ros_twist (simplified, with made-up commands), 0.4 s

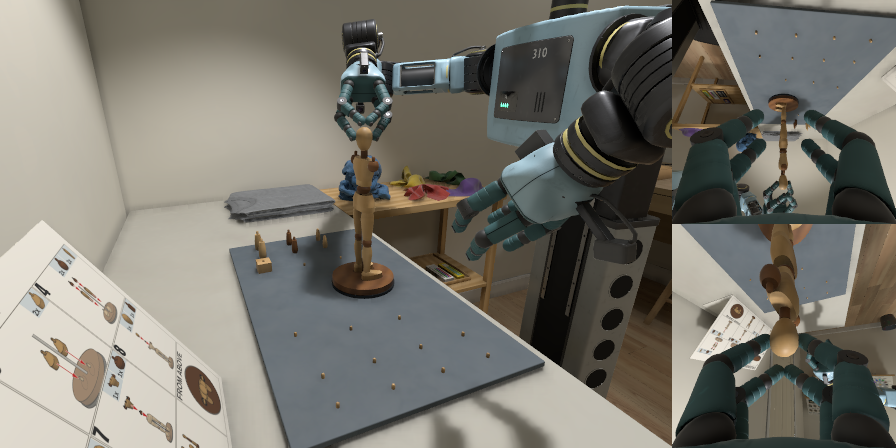R 455 36 1107, 14 68 -72, -98 19 -2, 24, tips 18 -19 131, 19 20 131, -19 7 127, -19 -7 127. L 382 320 1005, 17 -65 -74, 97 24 0, 41, tips 18 28 131, 19 -29 131, -19 -28 131, -19 28 131. Base. Camera 634 685 1165, -18 -93 -34, -98 19 -2

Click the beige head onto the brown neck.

right_twist: {linear: {x: -0.001, y: -0.002, z: 0.014}, angular: {x: 0.00, y: 0.00, z: 0.00}}
right_gripper: {position: 0.008}
right_thumb: {thumb_x: 0.000, thumb_y: 0.000, thumb_z: 0.000}
right_index: {index_x: 0.000, index_y: 0.000, index_z: 0.000}
right_middle: {middle_x: 0.000, middle_y: 0.000, middle_z: 0.000}
right_ring: {ring_x: 0.000, ring_y: 0.000, ring_z: 0.000}
left_twist: {linear: {x: 0.001, y: 0.000, z: 0.000}, angular: {x: 0.00, y: 0.00, z: 0.00}}
left_gripper: {position: 0.041}
left_thumb: {thumb_x: 0.000, thumb_y: 0.000, thumb_z: 0.000}
left_index: {index_x: 0.000, index_y: 0.000, index_z: 0.000}
left_middle: {middle_x: 0.000, middle_y: 0.000, middle_z: 0.000}
left_ring: {ring_x: 0.000, ring_y: 0.000, ring_z: 0.000}
cmd_vel: {linear: {x: 0.000, y: 0.000}, angular: {z: 0.000}}
